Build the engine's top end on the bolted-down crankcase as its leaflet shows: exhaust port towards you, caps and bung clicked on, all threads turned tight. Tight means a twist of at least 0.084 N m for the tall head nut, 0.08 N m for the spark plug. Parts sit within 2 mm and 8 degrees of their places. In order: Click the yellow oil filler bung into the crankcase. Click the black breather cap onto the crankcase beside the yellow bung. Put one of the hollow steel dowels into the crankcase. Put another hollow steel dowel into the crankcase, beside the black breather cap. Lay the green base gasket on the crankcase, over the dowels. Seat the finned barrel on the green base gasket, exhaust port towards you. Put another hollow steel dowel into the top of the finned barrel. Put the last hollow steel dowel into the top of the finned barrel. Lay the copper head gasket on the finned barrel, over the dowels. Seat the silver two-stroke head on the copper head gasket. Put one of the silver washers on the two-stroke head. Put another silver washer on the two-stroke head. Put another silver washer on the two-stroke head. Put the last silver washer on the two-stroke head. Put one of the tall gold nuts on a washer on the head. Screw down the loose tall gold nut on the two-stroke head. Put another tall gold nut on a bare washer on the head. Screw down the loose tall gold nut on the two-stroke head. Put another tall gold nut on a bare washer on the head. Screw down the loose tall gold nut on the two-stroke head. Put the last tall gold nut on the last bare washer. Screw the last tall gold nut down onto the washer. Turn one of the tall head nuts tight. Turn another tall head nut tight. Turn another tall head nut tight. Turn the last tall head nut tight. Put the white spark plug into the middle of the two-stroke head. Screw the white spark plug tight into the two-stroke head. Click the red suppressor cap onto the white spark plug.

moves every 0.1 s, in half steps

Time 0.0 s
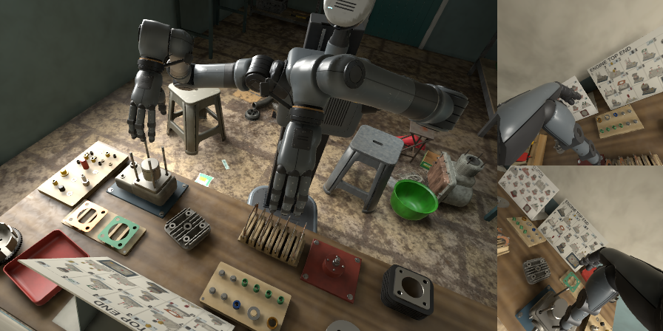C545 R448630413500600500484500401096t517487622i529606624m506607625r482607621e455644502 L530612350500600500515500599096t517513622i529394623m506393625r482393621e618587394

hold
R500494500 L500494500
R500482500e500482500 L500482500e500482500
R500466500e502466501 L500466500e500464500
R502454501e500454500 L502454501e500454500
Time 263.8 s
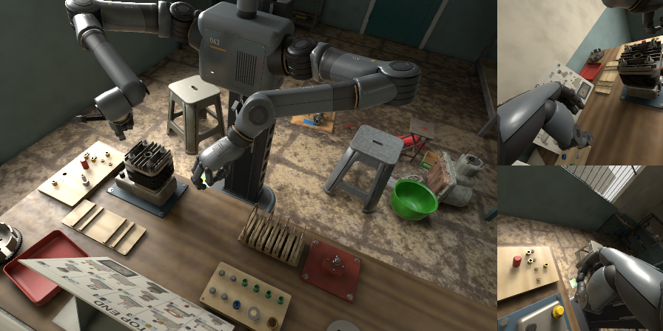C545 R410667439500600499475501597000t517541607i524552609m506544574r487540566e384592490 L491645380500600500586500552047t517485624i526422625m506422625r487460566e600585414

R497502497500512500500t500499499i500501499m500499499r500500499
R493504495500526500500t500491500i501509500m500500502r500500502
R483508495500546500500t500487502i501512501m500500503r500500503
R474510494500562500500t500489501i501510501
R473512493500572500500
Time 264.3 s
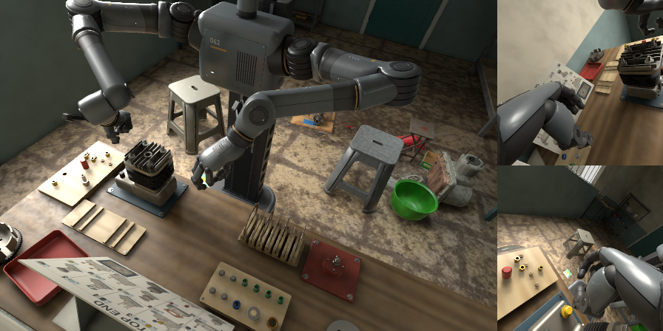C545 R408668438500600500502500600003t517532608i525561609m506543574r487540566e384593491 L492645380500600500586500552047t517485624i526422625m506422625r487460566e600585414

R473514491500574500500e496504511
R473514491501574498500e495498517
R473512491500574500500
R473512493500574500500
R471512493500574500500
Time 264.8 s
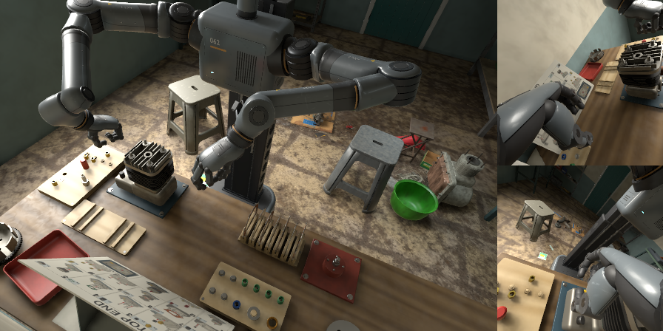C545 R399672435500600501571500570009t517528608i525564609m506544575r487540567e382594496 L492645380500600500586500552047t517485624i526422625m506422625r487460566e600585414

R471512493500576500500
R473514491500574500500e494496536
R473514491500574500500e495492539
R473512491500574500500e496492543
R473512491498574499500e496488542
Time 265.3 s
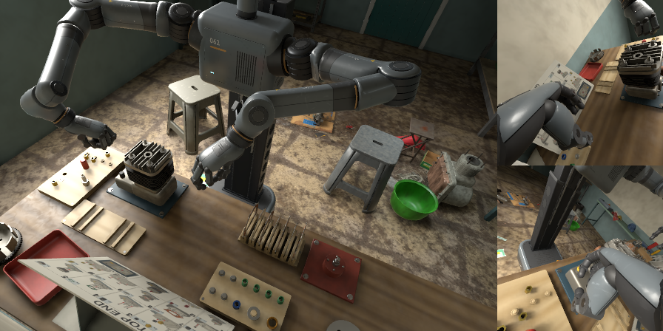C545 R391676433500600502600500505009t517528608i525564609m506544575r487540567e381594505 L492645380500600500586500552047t517485624i526422625m506422625r487460566e600585414

R473512491498574499500
R473514493500576500500
R474514494500574500500
R475514492500574500500
R475514492499576502500
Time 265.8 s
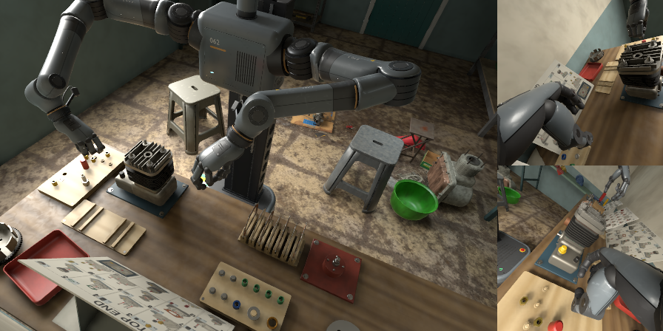C545 R383679431502600501579500439009t517528608i525564609m506544575r487540567e381591517 L491645380500600500586500552047t517485624i526422625m506422625r487460566e600585414

R473514491499576502500
R475512492499572502500
R477512493501564503500
R479510494499558502500e505484515
R481510494499554502500
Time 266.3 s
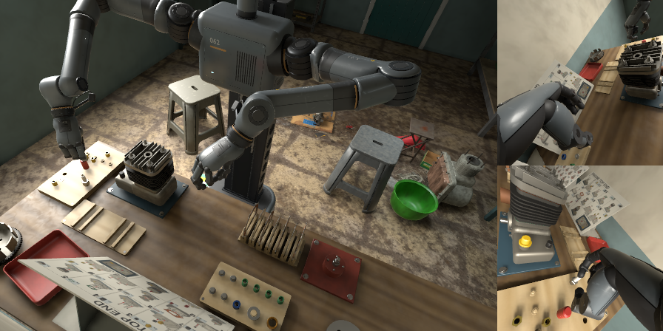C545 R376683429502600501525501403009t517528608i525564609m506544575r487540567e382587524 L491645380500600500586500552047t517485624i526422625m506422625r487460566e600585414

R485508494499548502500
R488508493499544502500
R488508493499546502500e498528516
R483510493499554502500e497540518
R479510494499560502500e497536507
